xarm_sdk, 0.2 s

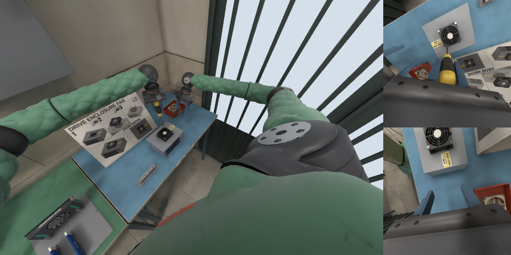R 679 -401 164, -11 41 -91, 96 28 1, 66. L 674 -243 268, -1 -1 -100, 33 94 -2, 29. Base. Head -38 50. Camera 126 -55 768, 50 -39 -77, -62 -79 0
right.set_servo_cartesian([679.5, -400.8, 164.2, 179.2, -25.2, 106.8])
right.set_gripper_position(509)
left.set_servo_cartesian([673.6, -242.9, 268.4, -179.0, -0.1, 160.6])
left.set_gripper_position(227)
base.move(0.0, 0.0, 0.0)
head.move(-38.1, 49.9)

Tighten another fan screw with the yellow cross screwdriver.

right.set_servo_cartesian([679.5, -400.7, 164.0, 179.1, -25.2, 106.8])
left.set_servo_cartesian([671.0, -237.3, 268.3, -179.4, -0.6, 184.9])
left.set_gripper_position(0)
base.move(0.0, -0.1, 0.0)
